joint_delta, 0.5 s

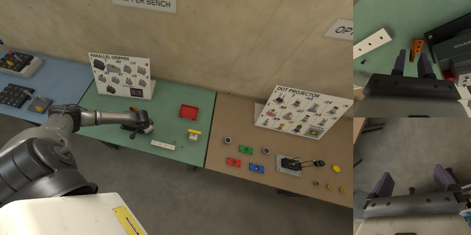R joints -32 103 8 120 87 -63 35, 368 -456 409, 0 0 -100, 0 -100 0, 94. L joints 1 54 -43 91 -135 58 24, 308 411 69, 0 0 -100, 10 99 0, 30. Torso joints 673. Base. Head 45 64. Camera 204 44 941, 31 31 -90, 71 -71 0

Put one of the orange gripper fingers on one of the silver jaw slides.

L505481494467495485486470
